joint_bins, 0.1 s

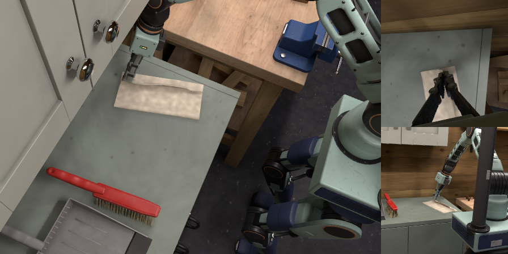R joints 11 47 10 84 14 40 -33, 656 36 36, 19 27 -94, 33 -92 -20, 3. Torso joints 405. Camera 348 583 981, 8 -44 -89, -92 -38 10

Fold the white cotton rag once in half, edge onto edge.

127 129 127 127 128 129 129 10 128
